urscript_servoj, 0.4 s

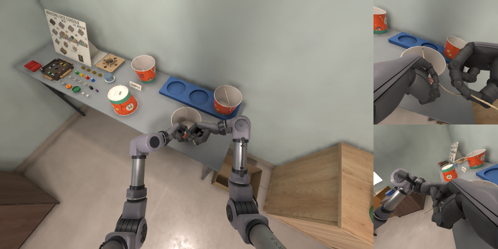R joints 19 -5 101 67 -104 9, 450 -17 1008, -59 64 -49, 73 68 1, 0, tips 14 41 108, 21 49 109, 5 45 65, -12 42 57, -28 40 52. L joints 9 -5 97 -146 72 -161, 500 -9 948, -11 -74 -66, -99 0 17, 0, tips 15 -41 108, 21 -49 109, 5 -44 67, -12 -41 59, -27 -38 54. Torso joints 502. Base. Head 0 62. Camera 224 0 1596, 47 0 -88, 0 -100 0
servoj([0.3381, -0.0787, 1.7635, 1.1606, -1.8097, 0.1512]) # right
rq_move(255) # right
set_thumb([0.014, 0.041, 0.108]) # right
set_index([0.021, 0.049, 0.109]) # right
set_middle([0.005, 0.045, 0.065]) # right
set_ring([-0.012, 0.042, 0.057]) # right
set_little([-0.028, 0.040, 0.052]) # right
servoj([0.1513, -0.0865, 1.6979, -2.5514, 1.2593, -2.8037]) # left
rq_move(255) # left
set_thumb([0.015, -0.041, 0.108]) # left
set_index([0.021, -0.049, 0.109]) # left
set_middle([0.005, -0.044, 0.067]) # left
set_ring([-0.012, -0.041, 0.059]) # left
set_little([-0.027, -0.038, 0.054]) # left
set_torso([0.502])
set_base([0.000, 0.000, 0.0000])
set_head([0.0015, 1.0831])

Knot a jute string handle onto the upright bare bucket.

servoj([0.3338, -0.0756, 1.7441, 1.1624, -1.7742, 0.2509]) # right
set_thumb([0.016, 0.045, 0.106]) # right
set_index([0.021, 0.045, 0.107]) # right
set_ring([-0.011, 0.041, 0.058]) # right
set_little([-0.027, 0.040, 0.052]) # right
servoj([0.1235, -0.0865, 1.7458, -2.6161, 1.2599, -2.5483]) # left
set_thumb([0.016, -0.045, 0.107]) # left
set_index([0.021, -0.044, 0.106]) # left
set_ring([-0.011, -0.041, 0.059]) # left
